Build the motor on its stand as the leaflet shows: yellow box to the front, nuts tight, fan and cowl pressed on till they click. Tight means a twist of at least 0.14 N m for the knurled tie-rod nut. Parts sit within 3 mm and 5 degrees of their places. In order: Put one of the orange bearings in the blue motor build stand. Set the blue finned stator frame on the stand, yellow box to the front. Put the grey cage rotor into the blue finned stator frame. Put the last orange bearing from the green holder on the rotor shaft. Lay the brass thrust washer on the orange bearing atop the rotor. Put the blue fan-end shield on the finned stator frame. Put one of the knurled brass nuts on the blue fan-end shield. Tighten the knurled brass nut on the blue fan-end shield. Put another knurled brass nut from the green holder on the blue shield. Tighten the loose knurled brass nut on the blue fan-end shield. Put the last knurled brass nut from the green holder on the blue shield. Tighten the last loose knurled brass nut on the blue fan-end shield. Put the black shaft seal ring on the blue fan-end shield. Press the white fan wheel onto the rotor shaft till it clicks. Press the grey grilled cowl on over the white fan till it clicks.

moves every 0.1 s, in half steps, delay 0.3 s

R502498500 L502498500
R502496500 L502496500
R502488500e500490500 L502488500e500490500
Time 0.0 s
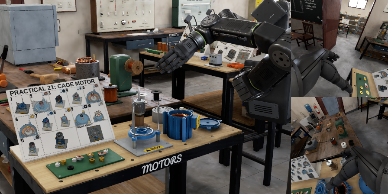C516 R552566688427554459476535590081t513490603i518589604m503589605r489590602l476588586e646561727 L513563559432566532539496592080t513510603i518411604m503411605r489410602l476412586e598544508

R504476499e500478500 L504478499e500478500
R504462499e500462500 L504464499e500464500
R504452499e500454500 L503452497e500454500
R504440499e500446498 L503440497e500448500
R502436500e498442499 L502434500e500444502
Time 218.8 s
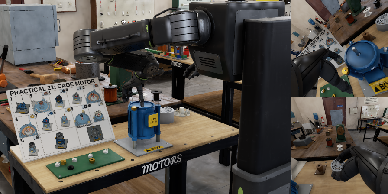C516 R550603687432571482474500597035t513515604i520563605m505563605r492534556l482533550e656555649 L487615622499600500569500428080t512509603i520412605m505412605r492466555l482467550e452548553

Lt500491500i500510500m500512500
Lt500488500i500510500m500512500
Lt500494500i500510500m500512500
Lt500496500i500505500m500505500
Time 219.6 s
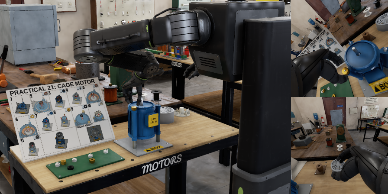C516 R550603687432571482474500597035t513515604i520563605m505563605r492534556l482533550e656555649 L487615622499600500569500428035t512485605i520438606m505437605r492466555l482467550e452548553

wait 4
L500510498
L500520498502500500500e502498508
L500530498e503498512
L500528498501500498500e503496512
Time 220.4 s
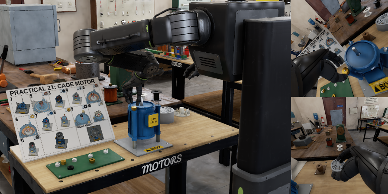C516 R550603687432571482474500597035t513515604i520563605m505563605r492534556l482533550e656555649 L487615622499600500569500428029t512482605i520440606m505440605r492466555l482467550e452548553

L500520498
L500510498
hold
hold
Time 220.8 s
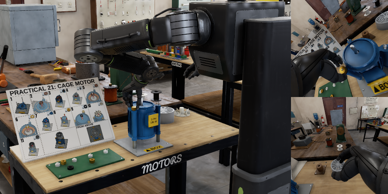C516 R550603687432571482474500597035t513515604i520563605m505563605r492534556l482533550e656555649 L486620622500600500569500428029t512482605i520440606m505440605r492466555l482467550e452548555

hold
Lt500494500i500507500m500505500
hold
Lt500494500i500507500m500506500
Lt500500499i500507500m500506500
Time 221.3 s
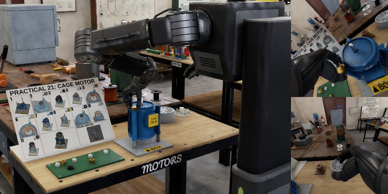C516 R550603687432571482474500597035t513515604i520563605m505563605r492534556l482533550e656555649 L486621622501600500569500428026t512480605i520441606m505441606r492466555l482467550e453548555

Li500507500m500506500
Li500502499m500506499
Lt501493499i499505498m500502499
Lt502483496i499508497m500504497r500500498l500500498
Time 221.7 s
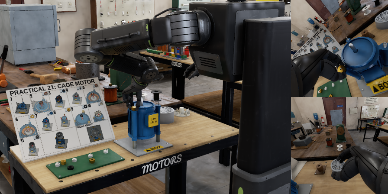C516 R550603687432571482474500597035t513515604i520563605m505563605r492534556l482533550e656555649 L486621622501600500569500428017t512478604i520449607m505448606r492466555l482467550e453548555

Lt502481495i499509497m500506497
Li498510497m500507497r500500497l501500498
Ll501499498
Li498511496r500500498
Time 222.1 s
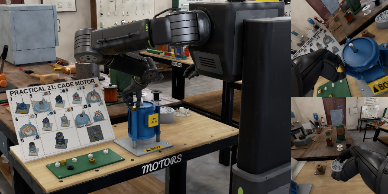C516 R550603687432571482474500597035t513515604i520563605m505563605r492534556l482533550e656555649 L486621622501600500569500428014t513476604i521449606m505449605r492466554l482467548e453548555

L500498498500502500500r500500498l500500498
L500498498500512500500
L501498498500524500500r500500498l500500498
L501498498500534500500
L501498498502538500500r500499498l500499498
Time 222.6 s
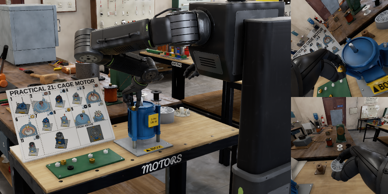C516 R550603687432571482474500597035t513515604i520563605m505563605r492534556l482533550e656555649 L486621622501600500568500426014t512476604i521450606m506449605r492466551l482467546e452548554

L501498498502540500500
L501498498500540500500e491480479
L501498498500540500500
L501498498500540500500t503483495r499499499l500499499
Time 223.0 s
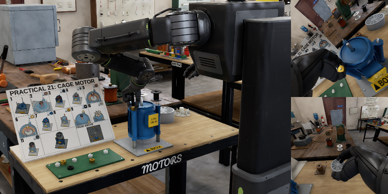C516 R550603687432571482474500597035t513515604i520563605m505563605r492534556l482533550e656555649 L486621622501600500551500414014t512476604i521450606m506450605r492465548l482466543e451546550

L501498498500540500500
L501498498500540500500
L501498498500540500500e496478493
L501498498502538500500
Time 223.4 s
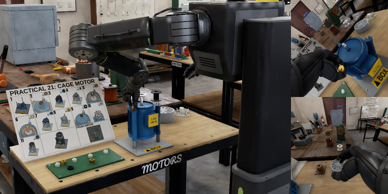C516 R550603687432571482474500597035t513515604i520563605m505563605r492534556l482533550e656555649 L486621622500600500530500405014t513476604i521450606m506450605r491465547l482465543e450543547

L501498498502526500500
hold
L501498498500504500500
hold
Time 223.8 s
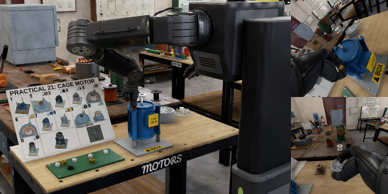C516 R550603687432571482474500597035t513515604i520563605m505563605r492534556l482533550e656555649 L486621622500600500508500400014t513476604i521450606m505450605r491465547l482465543e449540545

hold
Lt502487496i498508497m500504498
Lt501496499i499503499m500502499
Lt500501500i500499500m500499500
Lt500502500i500498500m500498500
Lt500503500i500497500m500498500
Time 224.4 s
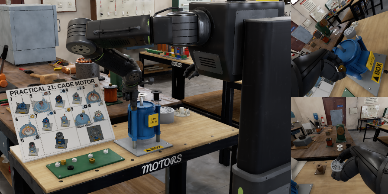C516 R550603687432571482474500597035t513515604i520563605m505563605r492534556l482533550e656555649 L486621622500600500507500400014t513476604i521449606m506449605r491465547l482465543e449539545

Lt500503500i500497500m500497500
Lt500505500i500492500m500494500r500501501l500501501
Lt500505500i500489500m500492500r500501504l500502504
Lt500502500i500488500r501502505l500502505
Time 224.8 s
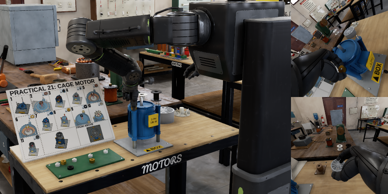C516 R550603687432571482474500597035t513515604i520563605m505563605r492534556l482533550e656555649 L486620622500600500507500400019t513479604i520448605m506447605r491465547l482465542e449539545

Li500488500r500501503l500501505
Li500489501r500500502
Li500489501r500500502
Li501489502l501500501
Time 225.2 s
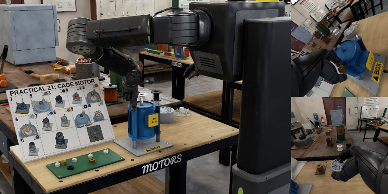C516 R550603686432571482474500597035t513515604i520563605m505563605r492534556l482533550e656555649 L486620622500600500507500400029t513483604i519443604m506439605r492466552l482467547e449539545

Li501488502r500500502
Ll500500501
Li501487502
Lr500500501
L500502502500492500500i502486502
L500504502498476500500
L501504504498462500500i502485502
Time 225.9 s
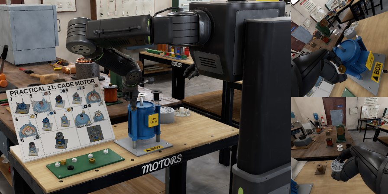C516 R550603686432571482474500597035t513515604i520563605m505563605r492534556l482533550e656555649 L486620621501600500507500400029t513482604i519442604m506439605r492466555l482467550e449539545

L501504504498454500500
L501506504500452500500i502484501e508522525
L501506504500452502500i502483501
L501506504500452502500
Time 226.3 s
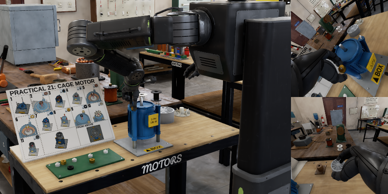C516 R550603686432571482474500597035t513515604i520563605m505563605r492534556l482533550e656555649 L487620621501600500524500403029t513482604i520443605m506439605r492466555l482467550e449542546

L499504504498452500500i502482501
L503504505498452500500
L505502503498452500500i503490500
L506500501500460502500i502496500
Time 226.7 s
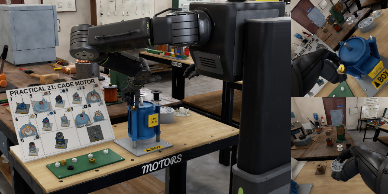C516 R550603686432571482474500597035t513515604i520563605m505563605r492534556l482533550e656555649 L486621622500600500549500413033t513482604i519434606m506439605r492466555l482467550e451545550

Li502499500
Li501503500
L500500498500496500500i500505500
Li500506499
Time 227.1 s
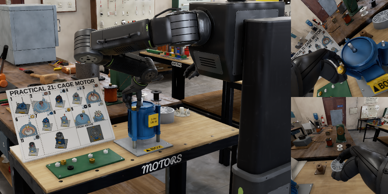C516 R550603687432571482474500597035t513515604i520563605m505563605r492534556l482533550e656555649 L487621622500600500568500427036t513482604i521428606m506439605r492466555l482467550e453549555

Li499507499
Li499507499
Li499505500
hold
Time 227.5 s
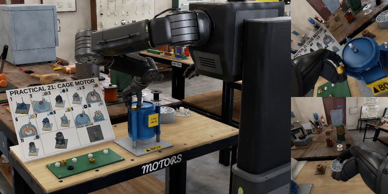C516 R550603687432571482474500597035t513515604i520563605m505563605r492534556l482533550e656555649 L486621622500600500570500428033t513482604i521434605m506439605r492466555l482467550e453549555

hold
hold
L498500499
Li499501500e499492502
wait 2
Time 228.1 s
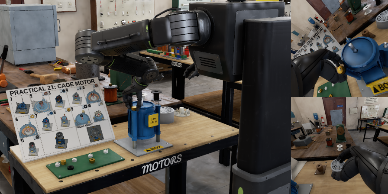C516 R550603687432571482474500597035t513515604i520563605m505563605r492534556l482533550e656555649 L486621622500600500570500428031t513482604i520439605m506439605r492466555l482467550e453549555

hold
L501498496
L503496493
Li501500500
hold
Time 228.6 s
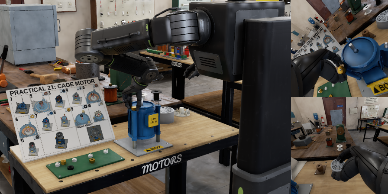C516 R550603687432571482474500597035t513515604i520563605m505563605r492534556l482533550e656555649 L486621622500600500570500428030t513482604i519440605m506439605r492466555l482467550e453548555

L501498496
hold
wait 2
Lt500495500i500505500m500505500
hold
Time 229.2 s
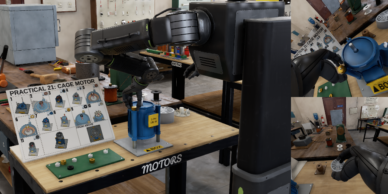C516 R550603687432571482474500597035t513515604i520563605m505563605r492534556l482533550e656555649 L486621622500600500570500428030t513482604i520440605m506439605r492466555l482467550e453548555

Lt500495500i500506500m500505500
Lt500496500i500506500m500505500
Lt500496500i500506500m500505500
Lt500501500i499501500m500505500
Lt500499500i499502499m500501500
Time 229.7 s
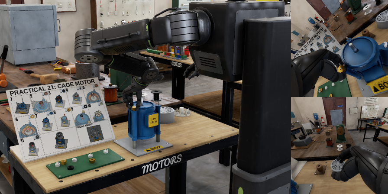C516 R550603687432571482474500597035t513515604i520563605m505563605r492534556l482533550e656555649 L486621622500600500570500428018t513477605i520446606m506445605r492466555l482467550e453548555

Lt501490497i499507498m499503498r500500499
Lt502483495i499510497m499506497r500500497l501500498
Lt502483495m499507497
Li498510497r500500497
Ll501500498
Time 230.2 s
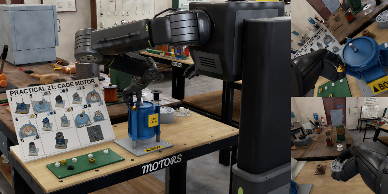C516 R550603687432571482474500597035t513515604i520563605m505563605r492534556l482533550e656555649 L486621622500600500570500428014t513475604i521448606m505448605r492466554l482467549e453548555

L500500498500502500500r500500498
L500500500500514500500t502484495r500500498l500500498
L499502502500526500500
L499502502500536500500r500500498l500500498
L499502502500538500500
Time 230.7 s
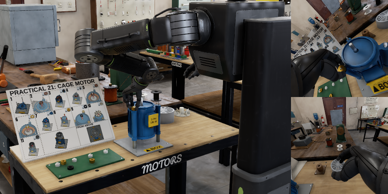C516 R550603687432571482474500597035t513515604i520563605m505563605r492534556l482533550e656555649 L486621622500600500569500428014t512475604i521448606m504449605r492467551l483467547e453548555

L498502500500540500500t502481493i498511496r500499498l500499498
L498500500500540500500t502479492i498512496m501507497
L500500500500540500500t502476491e492480481
L500500500502540500500i497511496m500508497r500499499l500499499
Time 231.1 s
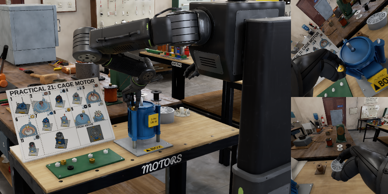C516 R550603686432571482474500597035t513515604i520563605m505563605r492534556l482533550e656555649 L486621622500600499554500416013t512475604i520449606m504450604r492467549l482467544e451546551

L500500500502540500500i497511496
L500500500500540500500t503476491i497512496m499509496
L500498500500540500500r499499500
L500500500500538500500
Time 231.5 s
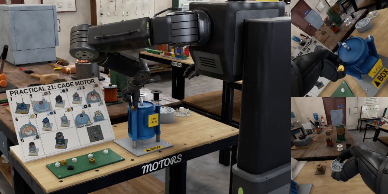C516 R550603687432571482474500597035t513515604i520563605m505563605r492534556l482533550e656555649 L486621622500600500533500406008t512473604i520452605m505452604r492465547l482465543e450543548

L500500500500526500500
hold
L500500500
hold
